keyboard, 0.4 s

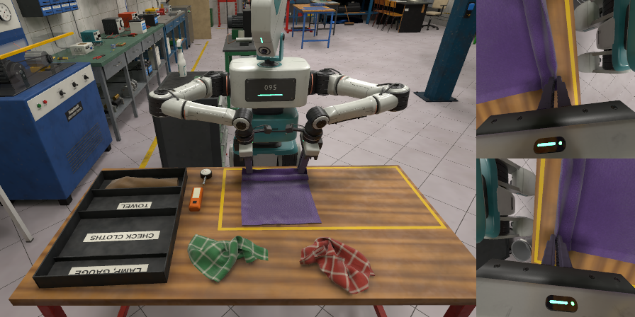R 30 668 980, 9 97 24, -3 25 -97, 5. L 238 668 977, -8 97 24, 2 -24 97, 8. Base. Camera 1535, -1 53 85, 100 2 0

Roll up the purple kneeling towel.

R> r4 s25 i13 x5 L> r3 s27 i13 x3
